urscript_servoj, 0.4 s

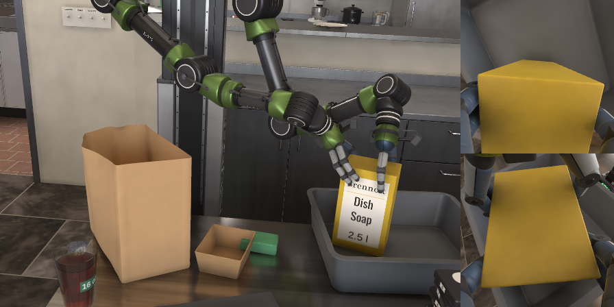R joints -62 52 38 51 -64 54, 385 532 217, 25 63 -74, 93 -36 0, 94, tips 0 -54 145, 12 56 146, -12 56 147. L joints 56 17 106 39 -103 116, 412 604 210, 4 11 -99, 93 -36 0, 94, tips 0 57 145, 12 -54 147, -12 -54 147. Torso joints 714. Camera 1626 269 722, -93 -6 -36, -8 100 5
servoj([-1.0791, 0.9043, 0.6642, 0.8893, -1.1168, 0.9439]) # right
rq_move(66) # right
set_thumb([0.000, -0.054, 0.145]) # right
set_index([0.012, 0.056, 0.146]) # right
set_middle([-0.012, 0.056, 0.147]) # right
servoj([0.9821, 0.3046, 1.8476, 0.6721, -1.7973, 2.0238]) # left
rq_move(65) # left
set_thumb([0.000, 0.057, 0.145]) # left
set_index([0.012, -0.054, 0.147]) # left
set_middle([-0.012, -0.054, 0.147]) # left
set_torso([0.714])

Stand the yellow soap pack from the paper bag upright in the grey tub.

servoj([-1.0779, 0.9138, 0.6428, 0.8957, -1.1121, 0.9322]) # right
rq_move(50) # right
set_thumb([0.000, -0.059, 0.145]) # right
set_index([0.012, 0.060, 0.146]) # right
set_middle([-0.012, 0.061, 0.146]) # right
servoj([0.9830, 0.3069, 1.8402, 0.6729, -1.7976, 2.0219]) # left
rq_move(49) # left
set_thumb([0.000, 0.062, 0.145]) # left
set_index([0.012, -0.060, 0.147]) # left
set_middle([-0.012, -0.059, 0.146]) # left
